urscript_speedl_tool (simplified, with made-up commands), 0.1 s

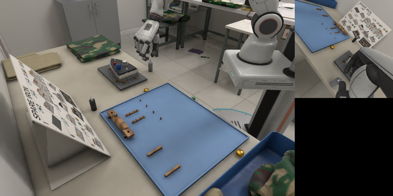R 3 474 959, -1 100 0, -57 -1 -82, 15, tips 24 41 154, 24 92 156, 9 62 105, -14 57 94, -30 55 84. Base. Camera 551, -1 61 79, 100 2 0

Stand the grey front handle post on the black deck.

speedl(in_tool([0.004, -0.004, 0.007, 0.00, 0.00, 0.00]), a=5)
rq_move(224)
set_thumb([0.001, -0.016, 0.000])
set_index([0.001, 0.020, 0.001])
set_middle([0.000, 0.000, 0.000])
set_ring([0.000, 0.000, 0.000])
set_little([0.000, 0.000, 0.000])
set_base([0.000, 0.000, 0.00])
